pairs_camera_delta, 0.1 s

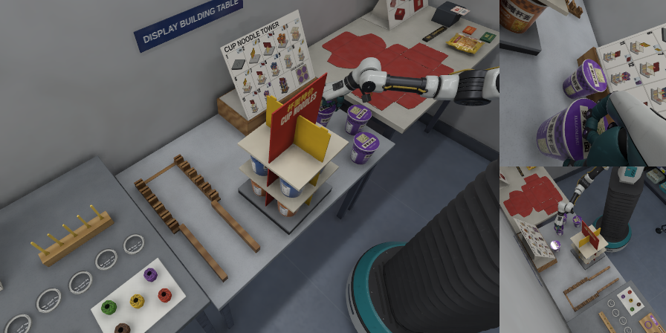R 316 -236 1223, 0 44 90, -100 0 0, 45, tips 16 13 125, 19 34 74, 4 113 124, -10 40 66, -21 39 59. Base. Camera 975, 0 -60 -80

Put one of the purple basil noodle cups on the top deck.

position x=-3 y=-11 z=-42 rotation rx=-0.1 ry=-4.8 rz=-6.4 grip=-15 thumb thumb_x=-1 thumb_y=+18 thumb_z=-2 index index_x=+0 index_y=+0 index_z=+0 middle middle_x=+1 middle_y=-16 middle_z=+3 ring ring_x=+0 ring_y=+0 ring_z=-1 little little_x=+0 little_y=+0 little_z=+0 | base forward=+0 left=+0 turn_left=+0.0
